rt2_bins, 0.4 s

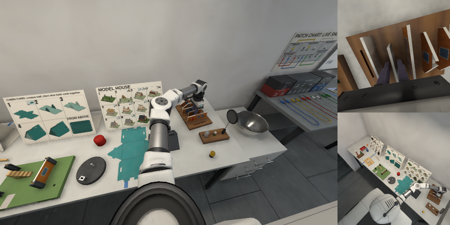R 813 -341 54, 0 0 -100, 99 13 0, 20. Base. Camera 250 -17 651, 70 -15 -70, -21 -98 0

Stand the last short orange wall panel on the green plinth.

0 128 128 127 128 128 128 255 128 128 128
